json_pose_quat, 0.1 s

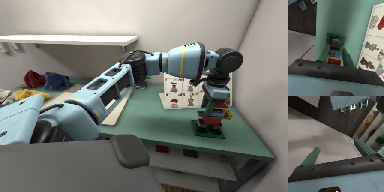R 270 -310 326, 0 0 -100, 0 100 0, 110. L 590 264 122, 0 0 -100, 63 78 0, 40. Base. Head 60 33. Camera 178 78 427, 41 73 -55, 87 -49 0
{"right": {"position": [0.270, -0.310, 0.326], "rotation": [0.001, 0.000, 1.000, 0.000], "gripper": 0.110}, "left": {"position": [0.590, 0.264, 0.122], "rotation": [0.001, -0.334, -0.943, -0.002], "gripper": 0.040}, "base": [0.000, 0.000, 0.000], "head": [1.055, 0.578]}

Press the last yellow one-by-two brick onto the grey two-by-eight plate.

{"right": {"rotation": [0.000, 0.000, 1.000, -0.001]}, "left": {"position": [0.540, 0.304, 0.093], "rotation": [0.005, -0.351, -0.937, -0.002]}}
